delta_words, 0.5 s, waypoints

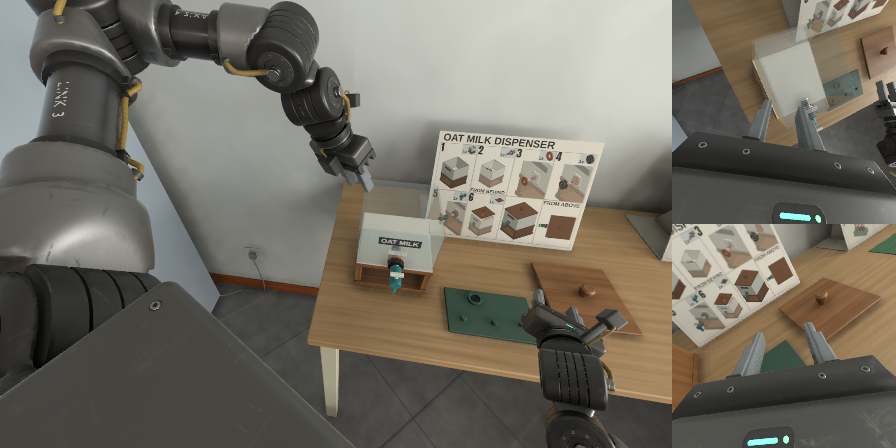R 450 541 307, 50 36 79, 82 10 -57, 55. L 48 362 483, 40 90 20, 71 -16 -69, 34. Base. Camera 654, 0 71 71, 100 0 0

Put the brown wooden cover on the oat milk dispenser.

R right 114 down 26 away 30 tipnear 11 cw 8 tipleft 3 L left 51 up 6 away 20 tipaway 12 cw 16 tipright 11
